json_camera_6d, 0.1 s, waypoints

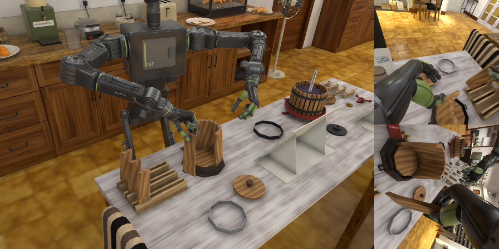R 13 53 1147, 46 89 -2, 61 -30 73, 8, tips 15 37 125, 21 60 123, 4 59 120, -10 40 66, -21 39 60. L 218 -50 1263, -66 74 13, -52 -58 63, 35, tips 15 -22 124, 24 -72 125, 6 -71 125, -10 -40 66, -21 -39 60. Base. Camera 1679, 4 -83 -55
{"right": {"position": [0.013, 0.053, 1.147], "rotation": [-0.642, 0.347, 0.684, 0.615, -0.299, 0.730], "gripper": 0.008, "thumb": [0.015, 0.037, 0.125], "index": [0.021, 0.060, 0.123], "middle": [0.004, 0.059, 0.120], "ring": [-0.010, 0.040, 0.066], "little": [-0.021, 0.039, 0.060]}, "left": {"position": [0.218, -0.050, 1.263], "rotation": [-0.537, -0.351, -0.767, -0.522, -0.576, 0.629], "gripper": 0.035, "thumb": [0.015, -0.022, 0.124], "index": [0.024, -0.072, 0.125], "middle": [0.006, -0.071, 0.125], "ring": [-0.010, -0.040, 0.066], "little": [-0.021, -0.039, 0.060]}, "base": [0.000, 0.000, 0.000]}

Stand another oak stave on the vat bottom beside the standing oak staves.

{"right": {"position": [0.027, 0.047, 1.159], "rotation": [-0.694, 0.413, 0.590, 0.472, -0.358, 0.805], "gripper": 0.000, "thumb": [0.015, 0.051, 0.120], "index": [0.021, 0.054, 0.120], "middle": [0.005, 0.054, 0.118], "ring": [-0.010, 0.040, 0.067], "little": [-0.021, 0.039, 0.059]}, "left": {"position": [0.218, -0.050, 1.264], "rotation": [-0.546, -0.354, -0.759, -0.513, -0.576, 0.637], "gripper": 0.034, "thumb": [0.015, -0.021, 0.124], "index": [0.024, -0.071, 0.125], "middle": [0.006, -0.071, 0.125], "ring": [-0.010, -0.040, 0.067], "little": [-0.021, -0.039, 0.060]}, "base": [0.000, 0.000, 0.000]}
